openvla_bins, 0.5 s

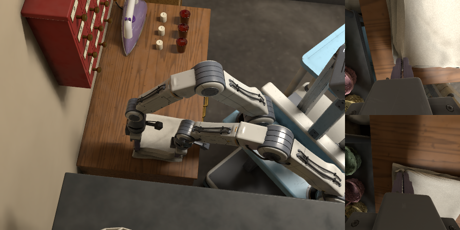R -137 124 1490, -5 58 81, 10 -81 58, 2. L 18 151 1482, -14 40 91, 11 -90 41, 3. Camera 1440, 2 -43 -90

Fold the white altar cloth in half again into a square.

128 131 135 154 131 128 0 128 129 137 126 131 127 11
